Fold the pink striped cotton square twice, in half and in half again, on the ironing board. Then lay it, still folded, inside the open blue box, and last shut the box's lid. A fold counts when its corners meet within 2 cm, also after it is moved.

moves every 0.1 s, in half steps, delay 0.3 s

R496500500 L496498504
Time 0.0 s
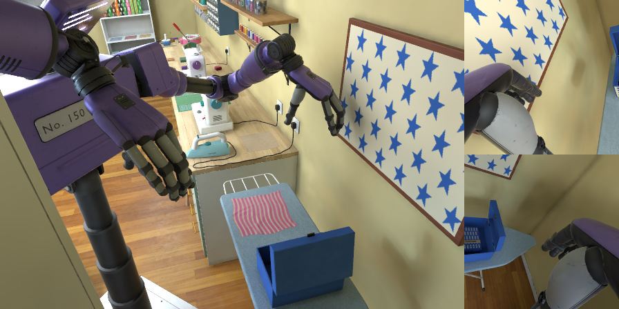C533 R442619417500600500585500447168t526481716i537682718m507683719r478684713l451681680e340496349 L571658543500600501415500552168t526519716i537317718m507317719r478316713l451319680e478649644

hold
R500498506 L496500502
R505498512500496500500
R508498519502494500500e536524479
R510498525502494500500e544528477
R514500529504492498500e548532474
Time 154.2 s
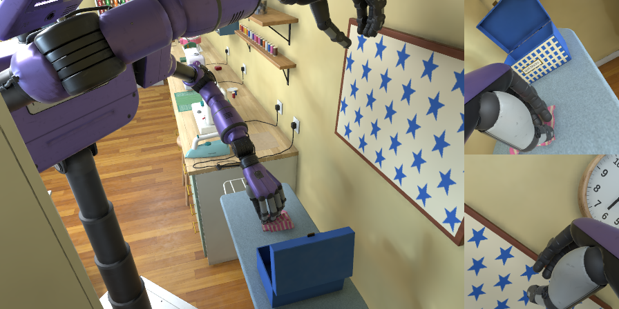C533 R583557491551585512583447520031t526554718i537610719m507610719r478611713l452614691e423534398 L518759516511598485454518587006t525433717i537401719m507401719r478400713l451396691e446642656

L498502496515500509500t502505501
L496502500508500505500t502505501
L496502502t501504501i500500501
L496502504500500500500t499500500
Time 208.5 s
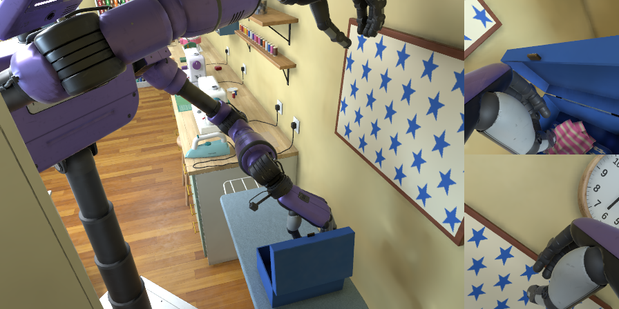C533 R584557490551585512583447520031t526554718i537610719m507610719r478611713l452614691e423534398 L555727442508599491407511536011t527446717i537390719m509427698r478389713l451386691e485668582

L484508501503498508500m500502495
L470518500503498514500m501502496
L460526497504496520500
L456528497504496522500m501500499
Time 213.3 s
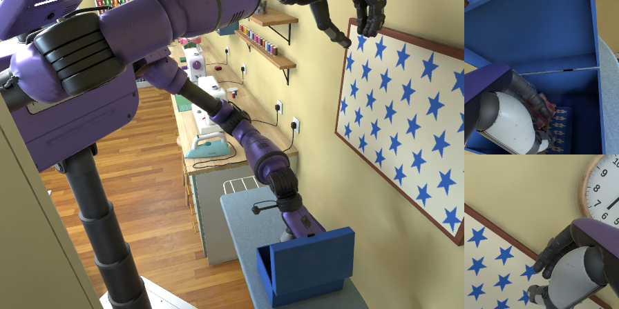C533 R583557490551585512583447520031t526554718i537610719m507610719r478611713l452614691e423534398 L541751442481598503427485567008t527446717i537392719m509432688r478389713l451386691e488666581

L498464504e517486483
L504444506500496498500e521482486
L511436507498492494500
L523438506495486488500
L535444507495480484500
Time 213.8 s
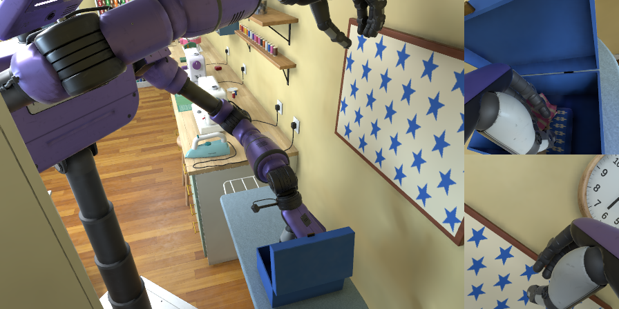C533 R584557490551585512583447520031t526554718i537610719m507610719r478611713l452614691e423534398 L541746442482598502427485566009t527446717i537390719m509432688r478389713l451386691e490663583

L541450507495478482500
L537458505495480484500
L530464504497482486500
L524470502497486488500
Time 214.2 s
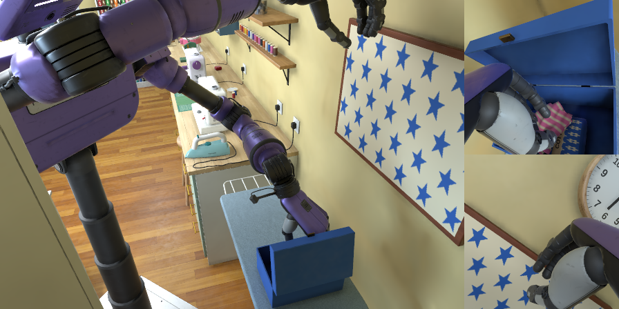C533 R583557490551585512583447520031t526554718i537610719m507610719r478611713l452614691e423534398 L550732444495600495416498555009t527446717i537390719m509432688r478389713l451386691e488663586

L512482501499492492500
hold
hold
hold
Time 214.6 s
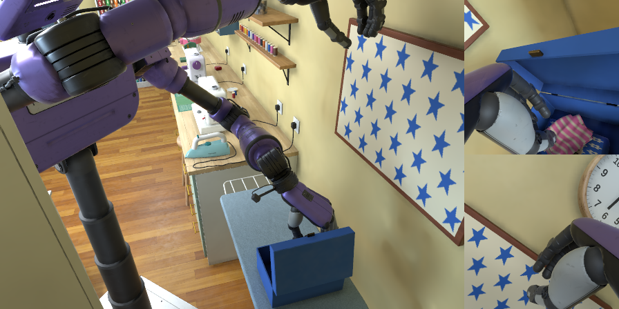C533 R584557490551585512583447520031t526554718i537610719m507610719r478611713l452614691e423535398 L555726444503600492411507546009t527446717i537390719m509432688r478389713l451386691e487665586

L488476507502500502500t500503500i500497500m498464528r500497500l500497500
L477454512504498504500t500511500i500489500m498452530r500489500l500488500e520484478
L469432516506496504500t500514500i500486500m498455522r500486500l500485500e526478474
L463422519510496505500t500511500m500477506r500489500e530478468
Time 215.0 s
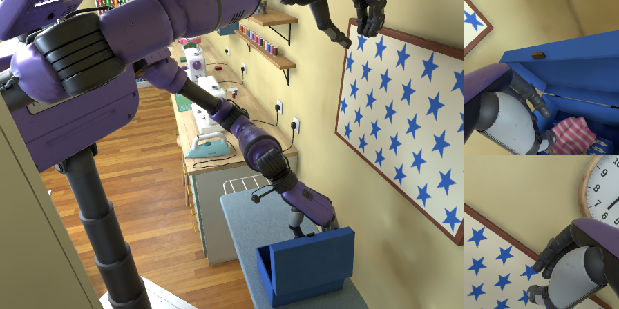C533 R584557490551585512583447520031t526554718i537610719m507610719r478611713l452614691e423535398 L555726444504600493411506545010t527446717i537390719m509431689r478389713l451386691e487665586

L461414515510504505500m500488502e534472467
L465412511510512505500e538466471
L476422504508522505500
L486436499506530506500
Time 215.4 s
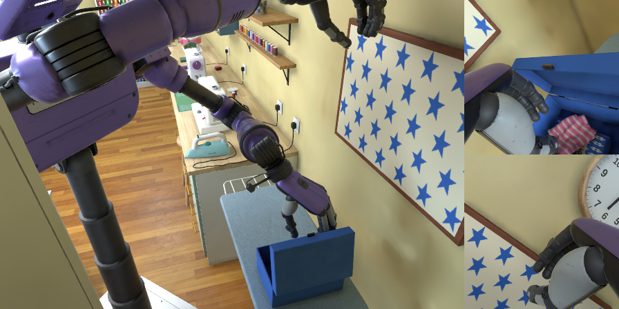C533 R583557490551585512583447520031t526554718i537610719m507610719r478611713l452614691e423534398 L548711448502600496410503543056t526460717i537376719m507379719r478375713l452371691e492660587

L490444497502532504500
L490444495500532504500
L490446497500532502500
L490444495498532502500
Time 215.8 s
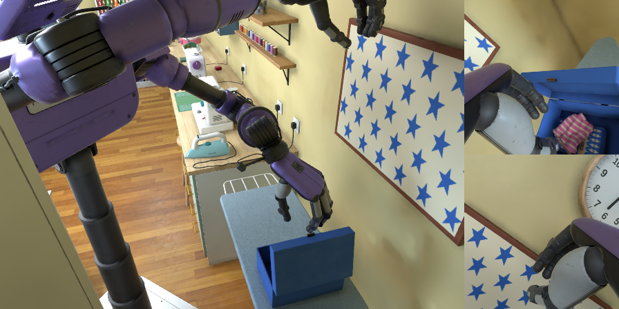C533 R583557490551585512583447520031t526554718i537610719m507610719r478611713l452614691e423534398 L544696449501600501419500559060t526461717i537375719m507375719r478374713l452370691e497652588

L489448489496530502500
L493454483496530500500
L493466466496530500500
L492480450494530498500
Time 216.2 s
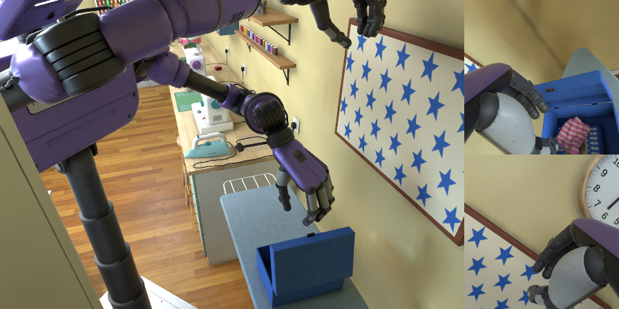C533 R583557490551585512583447520031t526554718i537610719m507610719r478611713l452614691e423534398 L542685447500600502436499577060t526461717i537375719m507375719r478374713l452370691e502645590

L493492436492530499500
L494498428490528497500
L496504428488524497500
L497514436488520497500
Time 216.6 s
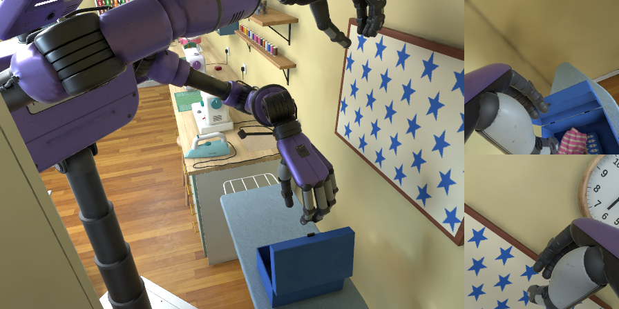C533 R584557490551585512583447520031t526554718i537610719m507610719r478611713l452614691e423534398 L541679436501600499460501592060t526461717i537375719m507375719r478374713l452370691e505643583

L498528448490516497500
L499540460492510497500
L500546474
L499542486
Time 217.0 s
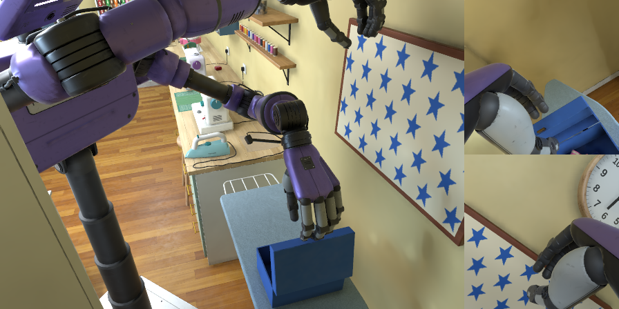C533 R584557490551585512583447520031t526554718i537610719m507610719r478611713l452614691e423534398 L541682423501600495476505597060t526461717i537375719m507375719r478374713l452370691e506645573

L498522494
hold
hold
hold
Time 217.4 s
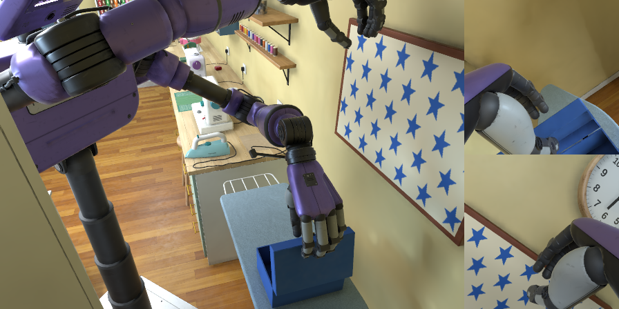C533 R584557490551585512583447520031t526554718i537610719m507610719r478611713l452614691e423534398 L541692417501600493478507597060t526461717i537375719m507375719r478374713l452370691e504648571

L492506525490500497500e492508525
L488512551482500495500
L484520575476500496500
L480528582472500496500
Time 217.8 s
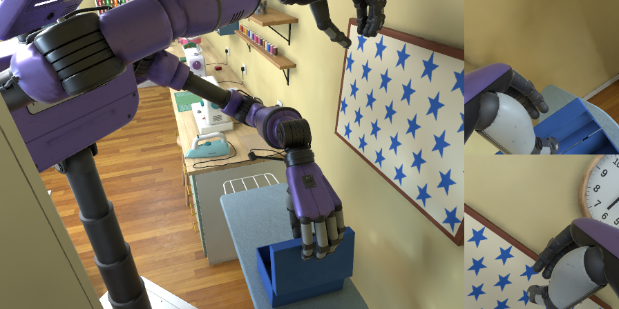C533 R583557490551585512583447520031t526554718i537610719m507610719r478611713l452614691e423534398 L541691417502600491478510597060t526461717i537375719m507375719r478374713l452370691e503649575

L480540582472500496500
L482548576476500496500
L485558569476500498500
L485568565474500498500
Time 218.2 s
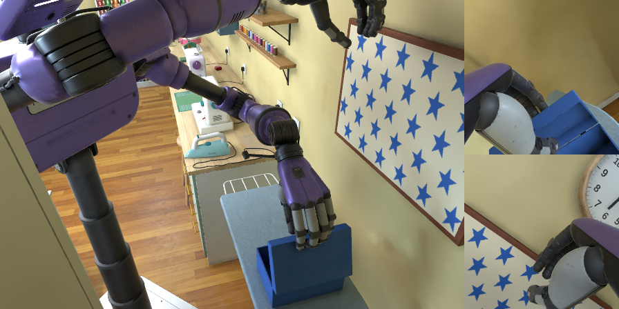C533 R583557491551585512583447520031t526554718i537610719m507610719r478611713l452614691e423535398 L538695431507595471480530593060t526461717i537375719m507375719r478374713l452370691e490654604

L488562555480500498500
L493546537488500499500
L496534522492500501500
L495532516494500500500e493518487
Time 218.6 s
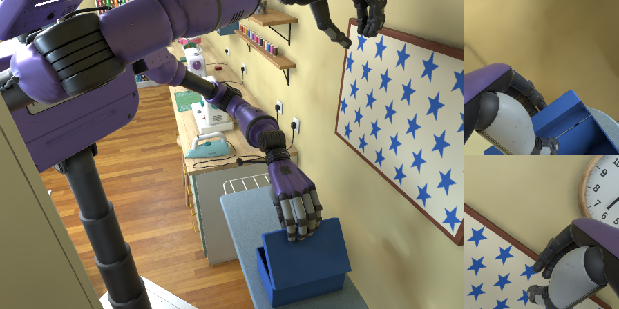C533 R584557490551585512583447520031t526554718i537610719m507610719r478611713l452614691e423535398 L534707444511586451482550584060t526461717i537375719m507375719r478374713l452370691e477653625

L498534520494500498500e466550481
L494534525490500499500
L492538529488498499500e428586471
L490540529488498499500e429580467
